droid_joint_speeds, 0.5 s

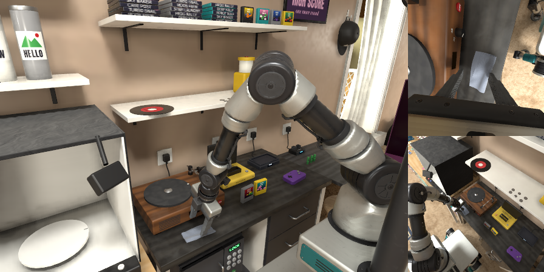R joints -57 44 -22 119 19 4 -65, 442 257 826, 35 0 -94, -94 0 -35, 70. Torso joints 221. Camera -191 645 1451, 78 -52 -34, -55 -83 -1

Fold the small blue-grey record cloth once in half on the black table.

[-0.48, 0.03, -0.26, 0.28, 0.15, -0.37, 0.15, 0.34, 0.000]
